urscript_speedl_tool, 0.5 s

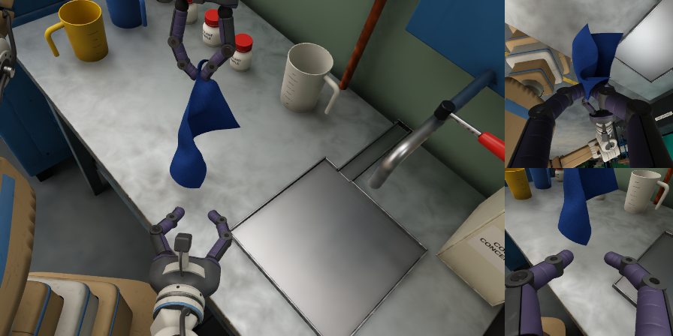R -25 556 257, 4 37 93, 100 0 -5, 36, tips 0 -26 146, 0 26 147. L -30 413 430, -2 93 -37, 99 -5 -16, 0, tips 0 8 146, 0 -9 147. Camera 1490, 10 84 53, 99 -12 0

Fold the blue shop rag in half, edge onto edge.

speedl(in_tool([0.018, -0.005, -0.005, -0.01, 0.13, 0.00]), a=5) # right
rq_move(183) # right
set_thumb([0.000, 0.000, 0.000]) # right
set_index([0.000, 0.000, 0.000]) # right
speedl(in_tool([0.001, 0.000, 0.000, 0.00, 0.00, 0.98]), a=5) # left
rq_move(255) # left
set_thumb([0.000, 0.000, 0.000]) # left
set_index([0.000, 0.000, 0.000]) # left
